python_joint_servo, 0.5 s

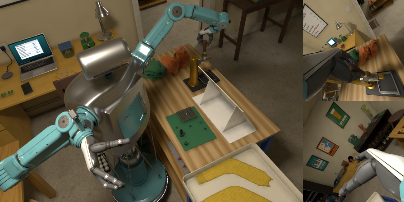R joints 32 103 23 137 -114 76 -12, 409 -358 641, 93 37 0, 35 -89 -29, 96, tips 15 -12 123, 21 106 124, 4 106 125. L joints -16 128 -25 71 -58 95 -37, 245 672 322, 0 0 -100, 99 -13 0, 18, tips 16 -31 123, 24 -64 125, 6 -65 124. Torso joints 372. Base. Camera 696 -556 1223, -42 54 -73, 85 51 -11
right.servo_j([0.559, 1.801, 0.405, 2.398, -1.998, 1.332, -0.202])
right.gripper.move(0.096)
right.move_thumb(0.015, -0.012, 0.123)
right.move_index(0.021, 0.106, 0.124)
right.move_middle(0.004, 0.106, 0.125)
left.servo_j([-0.280, 2.241, -0.441, 1.239, -1.006, 1.659, -0.649])
left.gripper.move(0.018)
left.move_thumb(0.016, -0.031, 0.123)
left.move_index(0.024, -0.064, 0.125)
left.move_middle(0.006, -0.065, 0.124)
torso.move(0.372)
base.move(0.000, 0.000, 0.000)

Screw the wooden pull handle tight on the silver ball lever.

right.servo_j([0.558, 1.803, 0.406, 2.399, -1.997, 1.332, -0.200])
left.servo_j([0.212, 2.351, -0.740, 1.824, -1.529, 1.143, -1.182])
left.gripper.move(0.004)
left.move_thumb(0.017, -0.049, 0.118)
left.move_index(0.023, -0.056, 0.122)
left.move_middle(0.006, -0.056, 0.121)
